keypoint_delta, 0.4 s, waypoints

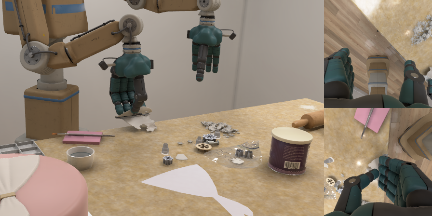R -75 380 1219, 6 99 -8, -53 10 84, 0, tips 0 -9 177, 43 13 182, 14 13 182, -14 13 182, -43 13 182. L 179 301 1502, 0 100 0, -21 0 -98, 156, tips 0 97 180, 43 -93 183, 14 -93 183, -14 -93 183, -43 -93 183. Camera 456, 2 30 95, 100 -6 0

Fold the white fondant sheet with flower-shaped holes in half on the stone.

R503493495t500503499i500499500m500498499r500498499l500498499 L500499500
